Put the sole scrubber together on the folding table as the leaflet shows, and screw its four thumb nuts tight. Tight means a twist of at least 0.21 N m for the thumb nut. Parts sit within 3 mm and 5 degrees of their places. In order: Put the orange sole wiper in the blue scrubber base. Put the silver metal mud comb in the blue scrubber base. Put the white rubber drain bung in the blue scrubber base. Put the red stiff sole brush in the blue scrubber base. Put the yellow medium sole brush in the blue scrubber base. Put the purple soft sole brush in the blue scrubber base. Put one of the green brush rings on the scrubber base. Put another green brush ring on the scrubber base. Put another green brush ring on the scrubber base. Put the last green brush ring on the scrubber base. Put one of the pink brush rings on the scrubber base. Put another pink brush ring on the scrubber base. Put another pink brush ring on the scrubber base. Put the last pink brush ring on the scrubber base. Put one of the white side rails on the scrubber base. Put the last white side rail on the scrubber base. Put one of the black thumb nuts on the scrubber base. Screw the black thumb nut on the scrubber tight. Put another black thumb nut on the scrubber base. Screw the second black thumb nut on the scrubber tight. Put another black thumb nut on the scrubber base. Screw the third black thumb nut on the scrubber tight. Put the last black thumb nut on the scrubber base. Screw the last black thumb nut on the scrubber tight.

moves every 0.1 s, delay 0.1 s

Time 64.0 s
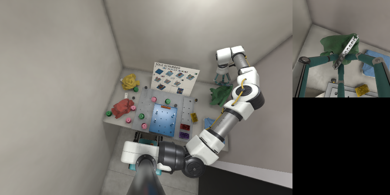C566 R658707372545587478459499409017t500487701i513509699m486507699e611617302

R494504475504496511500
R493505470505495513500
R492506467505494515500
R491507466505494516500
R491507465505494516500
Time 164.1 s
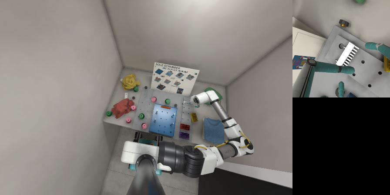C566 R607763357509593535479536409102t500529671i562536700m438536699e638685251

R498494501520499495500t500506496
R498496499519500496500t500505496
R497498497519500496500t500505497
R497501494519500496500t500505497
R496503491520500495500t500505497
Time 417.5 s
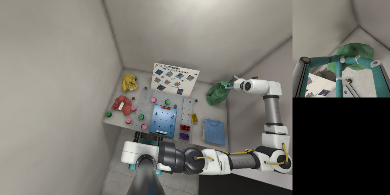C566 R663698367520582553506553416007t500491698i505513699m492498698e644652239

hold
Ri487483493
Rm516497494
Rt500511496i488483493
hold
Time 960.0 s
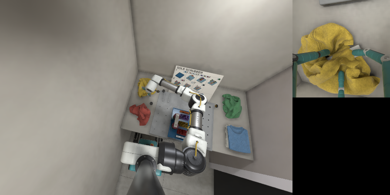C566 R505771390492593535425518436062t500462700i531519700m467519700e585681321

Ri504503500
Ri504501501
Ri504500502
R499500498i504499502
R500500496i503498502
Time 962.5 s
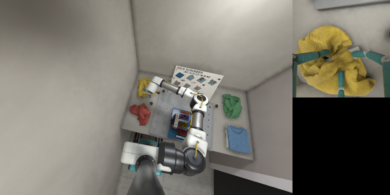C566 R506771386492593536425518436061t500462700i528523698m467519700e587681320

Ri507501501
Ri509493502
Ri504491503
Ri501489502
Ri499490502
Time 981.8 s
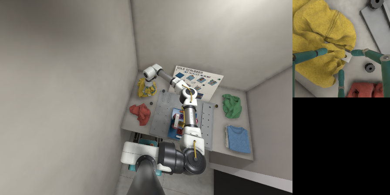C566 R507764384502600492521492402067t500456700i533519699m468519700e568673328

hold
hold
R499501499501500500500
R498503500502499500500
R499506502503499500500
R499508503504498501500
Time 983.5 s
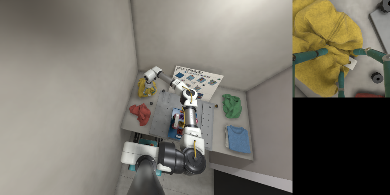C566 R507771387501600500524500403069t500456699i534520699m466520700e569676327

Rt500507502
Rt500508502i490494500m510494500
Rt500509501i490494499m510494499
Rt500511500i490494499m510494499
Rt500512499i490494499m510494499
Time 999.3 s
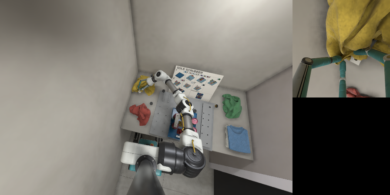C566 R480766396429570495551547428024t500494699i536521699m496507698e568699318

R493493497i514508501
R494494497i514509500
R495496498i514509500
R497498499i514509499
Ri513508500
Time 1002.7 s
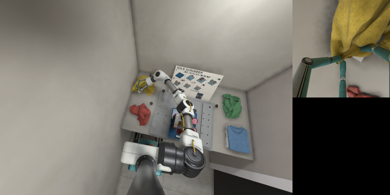C566 R478763394428569494554550433035t500495699i550529700m496507698e569699318

R502501495506492503500
R503501495507492503500
R503502495507492503500
R503502495507492504500
R503502495506492504500
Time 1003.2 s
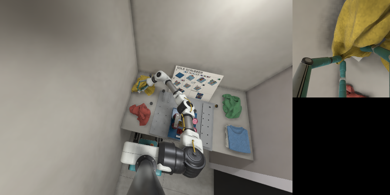C566 R479763392426567493559559445035t500495699i551529699m496507698e571701316

R502502495506492504500
R502502495506492503500
R502502496506493503500
R501501496505494502500
R501501497504495502500
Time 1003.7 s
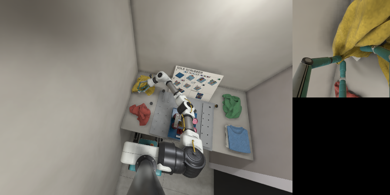C566 R480763391424565491561565455035t500495699i551529699m496507698e571702316

R500501497
R500501498502497502500
R499501498501498501500
hold
R499500499
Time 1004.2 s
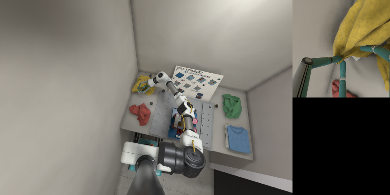C566 R480763390424564490562568460035t500495699i551529699m496507698e571702315

R499500499
hold
hold
R499500499499501501500i513509500
R499500500499502502500
R500500500498503503500i513509500
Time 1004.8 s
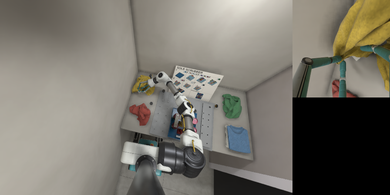C566 R480763390423563490561568460036t500495699i552529700m496507698e571703315

R500500500497504503500i514509500
R500500501497505504500
R500500501496505504500i515510499
R499500501496506505500i515510499
R499500501496506505500i519513498
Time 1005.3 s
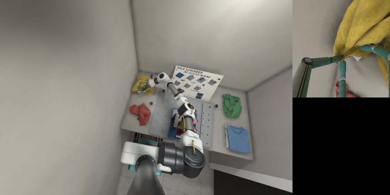C566 R480762391420559493555569453036t500495699i552529701m496507698e572705313

R499500501496506505500i518512498
R500501501496506505500i522516496
R500501501496506505500i521516496
R500502501496507505500i521517496
R500502501496506505500i520518496
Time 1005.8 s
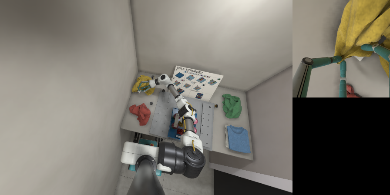C566 R480762392416554497546570446037t500495699i554530700m496508698e574708311

R501502501496506505500i520518496
R501502501496506505500i520519496
R501502501496506506500
R501502501496506506500
R501503500496506506500i520515497
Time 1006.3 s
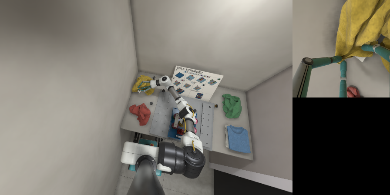C566 R480761394412548502537570439038t500495699i553531700m497509698e575711308

R501503500496506505500i518511498
R500503500496505504500i516509499
R500503500497505504500i514509499
R500502500497504504500i514510499
R500502499498503503500
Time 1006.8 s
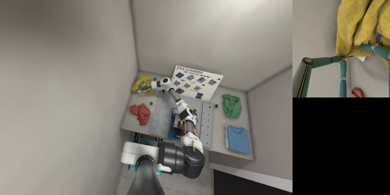C566 R481761394410543507528570434036t500495699i553528700m497508698e576714305

R499501499498502502500
hold
hold
hold
Ri511509499
Ri510508501
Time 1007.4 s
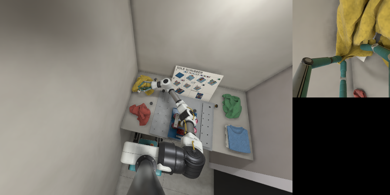C566 R481761394410542508526569433037t500495699i553528700m497508698e576714304

hold
Ri511509500
Ri514511500
Ri514511499
hold
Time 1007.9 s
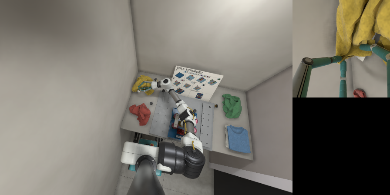C566 R481761394410542508526569433036t500495699i552527702m497508698e576715304

Ri515512499
hold
hold
Ri516512499
hold
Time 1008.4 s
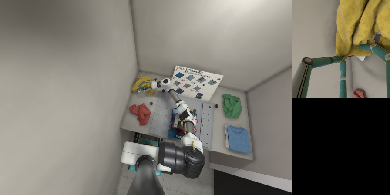C566 R481761394410542508526569433036t500495699i553528703m497508698e576714304

R498500498i516512498
R497499498i517513498
R497498497
R496497497
R496496496i516513498
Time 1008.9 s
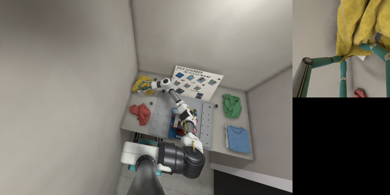C566 R481760394410542508526569433037t500495699i555528703m497508698e577714304

R496496496i516512498
R496495496
Ri515512497
R497498498i515512497
hold
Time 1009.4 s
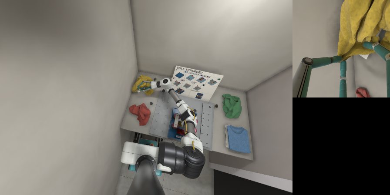C566 R480758393410542508526569433043t500495699i562533704m498508698e578714303

Ri514511497
Ri514511497
hold
hold
R498500500498501501500i514511497
R498500501496502501500
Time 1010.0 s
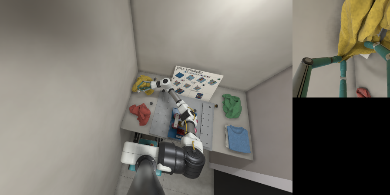C566 R479758393410542508526569433044t500495699i563533704m498508698e578714304

R498500503494504501500i514511497
R498501504492505501500i514511497
R498501505490507501500i515511497
R498501506489508500500
R498501507488508500500i516512496
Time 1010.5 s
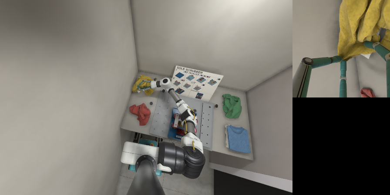C566 R479757395410542510521563425044t500495699i564533704m498507698e578714304

R498501507488508500500i516513496
R498501507487508501500
R499501507488509501500
R500502506488509501500
R500503506488509501500
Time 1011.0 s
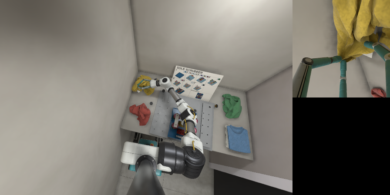C566 R479757398411543513513551415043t500495699i563533705m498507698e577713305

R500503506488509501500
R500503506488509501500
R500503506488509501500i518513495
R500504505487508501500
R500504506488509502500i521514494
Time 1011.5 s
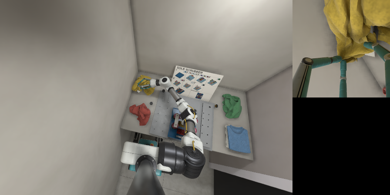C566 R480758401412545517500536407043t500495699i562536705m498507698e578712306

R500504506488509502500i523514493
R500505506489509502500i524512493
R500502506489509502500i520509493
R501503504490508501500i514506496
R501503504490507501500i511506497
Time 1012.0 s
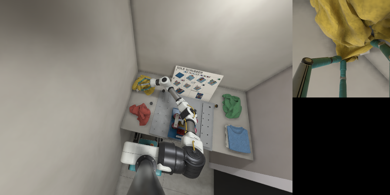C566 R480759404413546520489521403052t500495699i574543702m498507698e577711307

R501504503492506501500i509505498
R501503503493505501500
R500503501495505501500
R500502501496504501500
hold
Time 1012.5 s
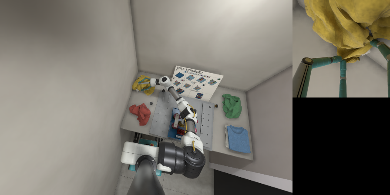C566 R481760405415547522481510402052t500495699i574543703m498507698e577710307

hold
hold
hold
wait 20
Ri501500498
Ri485491503
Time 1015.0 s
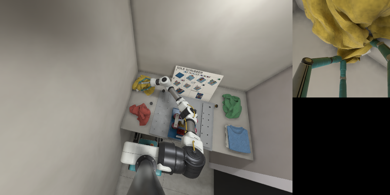C566 R482760406415547522479508403052t500495699i573543703m498507698e577710307

Ri482489503
Ri482489503
Ri488493500
Ri491495499
R499499499i492496498
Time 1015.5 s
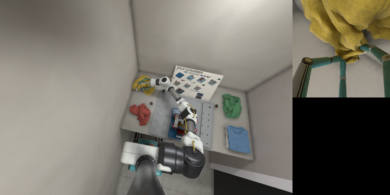C566 R482760405415547522479508403034t500495699i551529706m498506698e577711307

Ri492496498
Ri492496498
Ri492495498
Ri493495497
Ri493496497
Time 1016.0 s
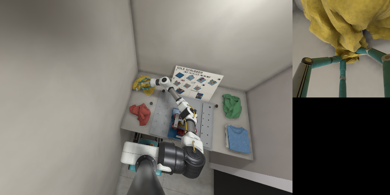C566 R482760405415547522479508403024t500495699i537522702m498506698e578711306

hold
hold
hold
hold
R500498498500499497500
R501497496500498494500
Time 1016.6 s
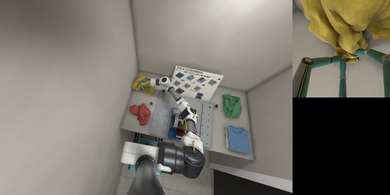C566 R482760405415547522479508403021t500495699i533520700m498506698e578711307

R503496495500496490500
R504496493499495487500
R506494493499494484500
R506495491499493482500
R506495490499493480500
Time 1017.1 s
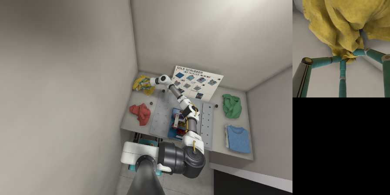C566 R483760403421558518485510402021t500495699i533519700m498506698e581705310

R506496489499493480500
R506497489499493480500
R508498488499493480500
R508500488499493479500
R509501487499493479500
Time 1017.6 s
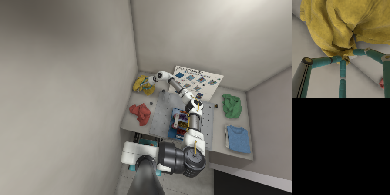C566 R488760398439579510498511401021t500494699i533519700m498506698e582689318

R509502487500493479500
R510503486500493480500
R510503486500493480500
R510504486499494480500
R509505487499494479500
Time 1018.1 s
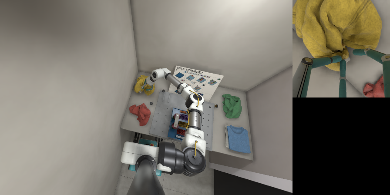C566 R494763393463593505511510401021t500494699i533519700m498506698e579679323

R510507488499494479500
R509508488498495480500
R510508489498496482500
R508508490498497485500
R507507492498498488500
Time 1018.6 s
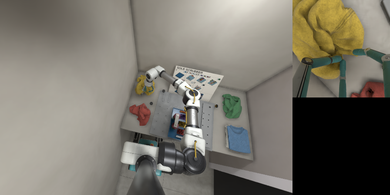C566 R501766388489599501519504402021t500494699i533519700m498506698e571673327

R505506493499499491500
R504504495499499493500
R502502497500499495500
hold
hold
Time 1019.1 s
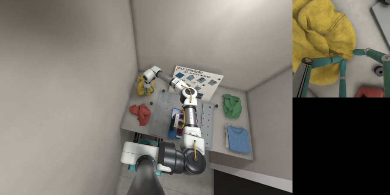C566 R504768386500600500522500402021t500494699i533519700m498506698e568672328

hold
hold
hold
hold
hold
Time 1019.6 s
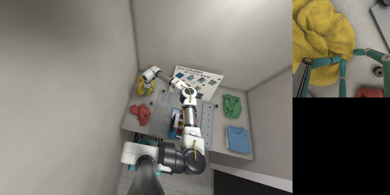C566 R504768386500600500522500402021t500494699i533519700m498506698e568672328

hold
hold
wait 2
R497497501
R494494503
R489491506
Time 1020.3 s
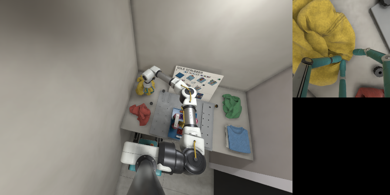C566 R504768386500600500522500402021t500494699i533519700m498506698e568672328

R486490508
R482489511500500501500
R481490513
R480493515501500504500
R480498515501500505500
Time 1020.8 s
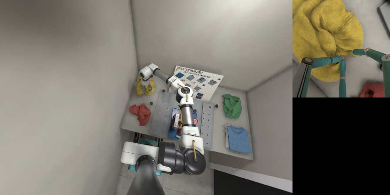C566 R497764391499600500522500402021t500494699i533519700m498506698e559671330

R482502514502500507500
R484504512502500507500
R487504510502500507500
R489503508501500506500
R492502506
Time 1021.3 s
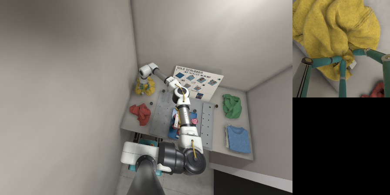C566 R491766396490600501522503402021t500494699i533519700m498506698e556674329

R493502504501500503500
R495500503
hold
hold
R499499499
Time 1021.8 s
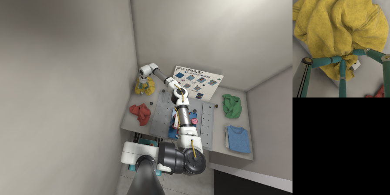C566 R489767398487599502521505402021t500494699i533519700m498506698e554675329

hold
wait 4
Rt500492500m488502502
Rt500493499m489502501
Rt500492500m489503501
Rt500490501m490505501
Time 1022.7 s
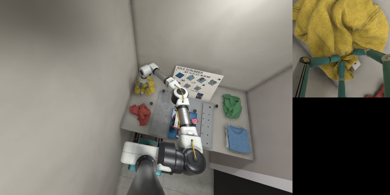C566 R489767398487599502521505402030t500488698i533519700m488507699e555675329

Rt500489501m489506501
Rt500489501m489506501
Rt500489500m490506500
Rt500489500m491505500
Rt500491500
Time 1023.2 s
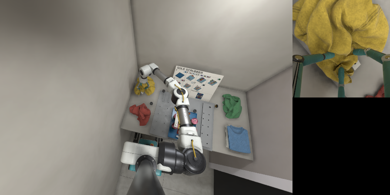C566 R489767398487599502521505402050t500473700i533519700m475514700e555675329

hold
hold
hold
hold
hold
hold
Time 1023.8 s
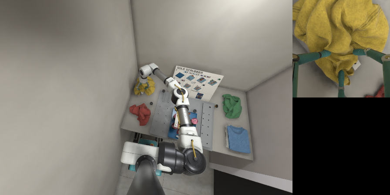C566 R489767398487599502521505402060t500465700i533519700m469518700e555675329

hold
R499495499
R500490498500501500500
R500484497500503500500
R500481495499506500500
R500485493499511499500
R500490492498516498500
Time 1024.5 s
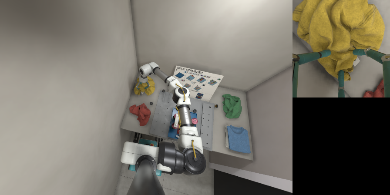C566 R489762397487599502516504401060t500465700i533519700m469518700e557672330

R500495491498519498500
R499498492498521498500
R500500492498521497500
R500500492498522497500
R500499491498522497500
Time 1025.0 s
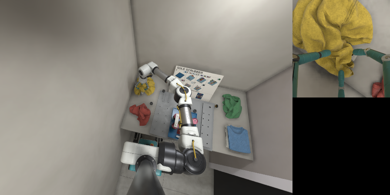C566 R490761394491600503488502401060t500465700i533519700m469518700e558671330

R499499491498522498500
R500499491498521498500
R500499492498521498500
R500499493498521497500
R500500493498522497500
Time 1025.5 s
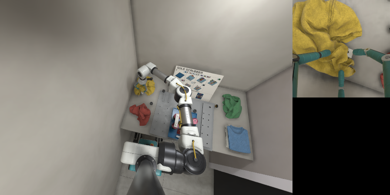C566 R490761390494600502461500408060t500465700i533519700m469518700e559670330

R499500492498522497500
R499499491498521498500
R499499491498520498500
R499499492498518498500
R499499494499515498500
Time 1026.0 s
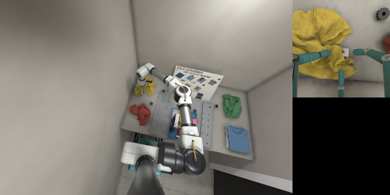C566 R491761387498600501436499423060t500465700i533519700m469518700e558670330

R499499495499513499500
R499499496499510499500
R500499496499508499500
hold
hold
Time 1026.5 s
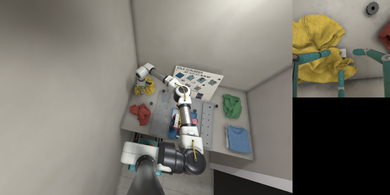C566 R491761385499600499424499435060t500465700i533519700m469518700e557670330

hold
hold
Rt500511500i490494500m496502500
Rt500509501i491495501
Rt500509501i491495501
Rt500509500i491495500
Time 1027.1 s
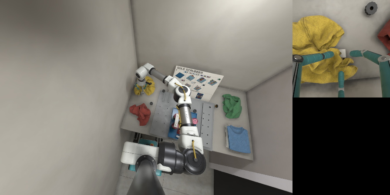C566 R491761385500600499424499435050t500473700i525515700m466519700e557670330

Rt500511500i490494500
Rt500511499i490494499
Rt500508499i491494499
hold
hold
